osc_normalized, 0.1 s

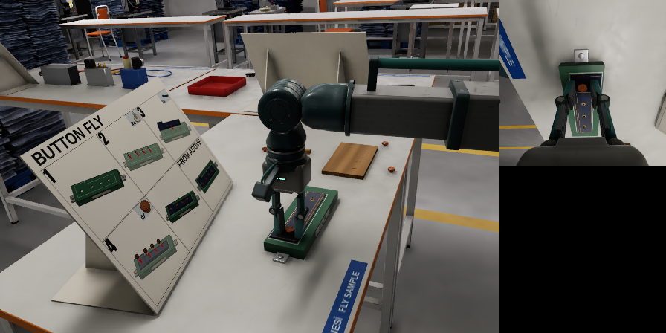R 668 308 41, 0 0 -100, 95 31 0, 26. Base. Camera 262 778 468, 65 -62 -44, -71 -70 -8

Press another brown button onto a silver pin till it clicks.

[-0.002, -0.006, 0.026, 0.000, 0.000, 0.000, 0.45, 0.000, 0.000, 0.000]
